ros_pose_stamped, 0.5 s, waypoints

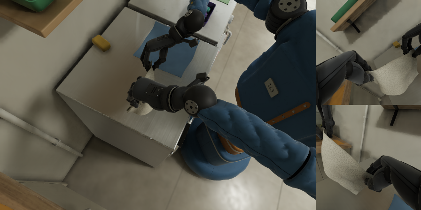R 525 -280 1000, 28 36 -89, 92 -36 14, 1, tips 17 42 121, 25 61 125, 6 60 124, -13 54 121. L 616 -127 1094, 17 -17 -97, -69 69 -24, 0, tips 17 -36 125, 24 -54 126, 6 -51 125, -13 -47 121. Camera 694 107 1618, -21 -34 -92, -94 32 9
right_pose: {position: {x: 0.5251, y: -0.2802, z: 0.9996}, orientation: {x: -0.793, y: -0.562, z: -0.224, w: 0.069}}
right_gripper: {position: 0.0013}
right_thumb: {thumb_x: 0.0169, thumb_y: 0.0424, thumb_z: 0.1206}
right_index: {index_x: 0.0247, index_y: 0.0608, index_z: 0.1250}
right_middle: {middle_x: 0.0056, middle_y: 0.0597, middle_z: 0.1240}
right_ring: {ring_x: -0.0132, ring_y: 0.0539, ring_z: 0.1212}
left_pose: {position: {x: 0.6162, y: -0.1272, z: 1.0937}, orientation: {x: -0.379, y: 0.918, z: -0.111, w: 0.045}}
left_gripper: {position: 0.0001}
left_thumb: {thumb_x: 0.0168, thumb_y: -0.0360, thumb_z: 0.1247}
left_index: {index_x: 0.0241, index_y: -0.0543, index_z: 0.1258}
left_middle: {middle_x: 0.0056, middle_y: -0.0507, middle_z: 0.1253}
left_ring: {ring_x: -0.0126, ring_y: -0.0472, ring_z: 0.1211}

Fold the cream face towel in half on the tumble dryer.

right_pose: {position: {x: 0.5116, y: -0.3106, z: 1.0096}, orientation: {x: -0.861, y: -0.489, z: -0.133, w: -0.040}}
right_gripper: {position: 0.0000}
right_thumb: {thumb_x: 0.0213, thumb_y: 0.0660, thumb_z: 0.1088}
right_index: {index_x: 0.0228, index_y: 0.0406, index_z: 0.1165}
right_middle: {middle_x: 0.0056, middle_y: 0.0506, middle_z: 0.1198}
right_ring: {ring_x: -0.0134, ring_y: 0.0546, ring_z: 0.1212}
left_pose: {position: {x: 0.6423, y: -0.1570, z: 1.0498}, orientation: {x: -0.378, y: 0.916, z: -0.123, w: 0.049}}
left_gripper: {position: 0.0000}
left_thumb: {thumb_x: 0.0222, thumb_y: -0.0743, thumb_z: 0.1061}
left_index: {index_x: 0.0219, index_y: -0.0315, index_z: 0.1155}
left_middle: {middle_x: 0.0056, middle_y: -0.0394, middle_z: 0.1189}
left_ring: {ring_x: -0.0130, ring_y: -0.0472, ring_z: 0.1211}
